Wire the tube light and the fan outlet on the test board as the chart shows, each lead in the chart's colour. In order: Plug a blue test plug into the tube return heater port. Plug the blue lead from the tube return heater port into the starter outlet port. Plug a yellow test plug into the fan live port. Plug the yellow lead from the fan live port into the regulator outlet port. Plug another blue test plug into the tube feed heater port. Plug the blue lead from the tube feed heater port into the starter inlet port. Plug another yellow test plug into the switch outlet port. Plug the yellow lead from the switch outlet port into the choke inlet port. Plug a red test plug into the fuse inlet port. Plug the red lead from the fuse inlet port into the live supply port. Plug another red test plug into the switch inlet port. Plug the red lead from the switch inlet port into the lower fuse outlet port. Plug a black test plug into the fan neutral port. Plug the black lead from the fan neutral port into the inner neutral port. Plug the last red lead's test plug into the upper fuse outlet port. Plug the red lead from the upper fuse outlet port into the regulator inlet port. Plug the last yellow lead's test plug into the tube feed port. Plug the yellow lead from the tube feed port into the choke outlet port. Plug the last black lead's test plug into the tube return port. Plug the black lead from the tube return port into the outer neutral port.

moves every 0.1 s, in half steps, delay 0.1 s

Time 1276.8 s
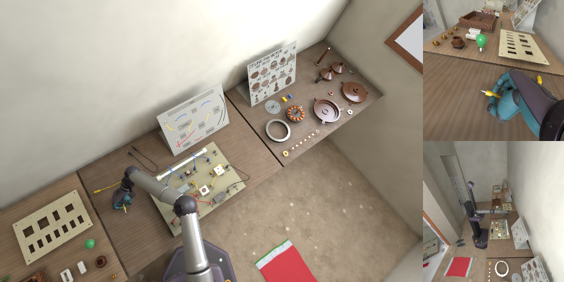C566 R406827290518589458408500461001t518534607i519557608m507544567r490541560l478540554e490748282

hold
hold
hold
R502494499t501505497i501496497
R502488499t501507497i501494497m500501498r500501498l501501498
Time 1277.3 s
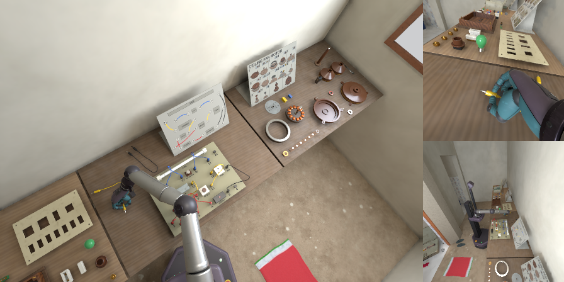C566 R406826291518589458408500461001t518534607i519557608m507543568r490541560l478540555e490748282

R502482499
R504480498t501507497i501494497m500500497r500501497
R504482498m500500497l500501498
R503484501m500501498r500501498
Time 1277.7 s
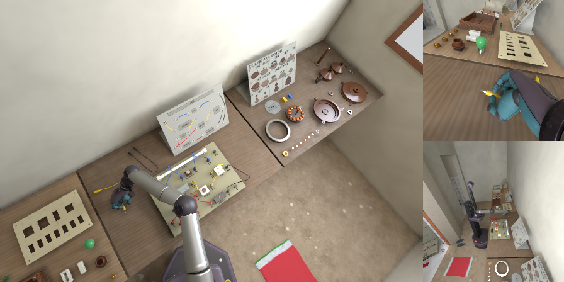C566 R406824291518589458408500461000t518535606i519556608m507544565r490542558l479541553e491747282

Rm500501498
hold
hold
hold
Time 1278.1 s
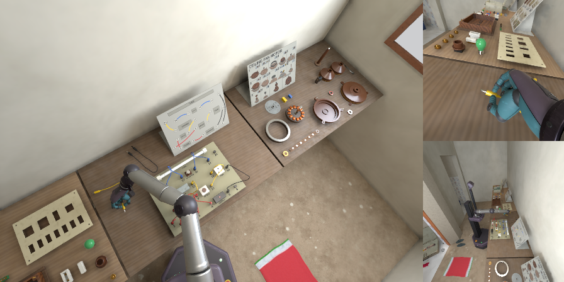C566 R406822291518589458408500461000t518535606i519556608m507545563r490543556l478542551e491746281

hold
R506486499505504502500
R510472502513508505500
R517454508523514508500
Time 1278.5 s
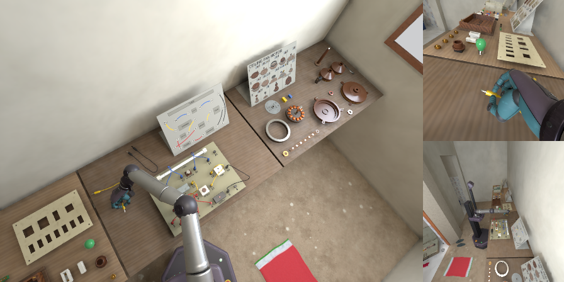C566 R406822291517590459408500461000t518535606i519556608m507545563r490543556l478542551e492744281

R520442511529518512500
R523438514533522512500
R525442513535522511500
R529452512537522510500
